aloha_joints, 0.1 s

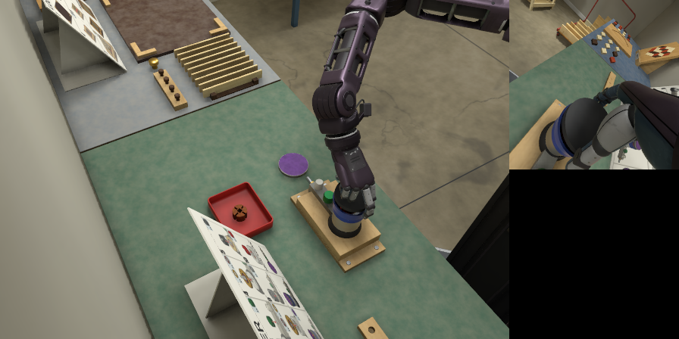R joints 93 59 -116 98 125 -48 -70, 446 -190 150, 0 -1 -100, 3 100 -1, 81, tips 13 -10 103, 19 89 104, 6 90 105, -8 34 55, -18 33 50. Torso joints 805. Base. Camera 871 156 861, -31 -55 -78, -87 49 0
[1.624, 1.027, -2.021, 1.713, 2.188, -0.830, -1.216, 1.00, 0.013, -0.010, 0.103, 0.019, 0.089, 0.104, 0.006, 0.090, 0.105, -0.008, 0.034, 0.055, -0.018, 0.033, 0.050, 0.805, 0.000, 0.000, 0.000]

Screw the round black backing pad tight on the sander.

[1.568, 0.886, -1.946, 1.507, 2.283, -1.183, -1.692, 1.00, 0.013, -0.008, 0.104, 0.020, 0.085, 0.105, 0.006, 0.087, 0.105, -0.008, 0.034, 0.055, -0.018, 0.033, 0.050, 0.805, 0.000, 0.000, 0.000]
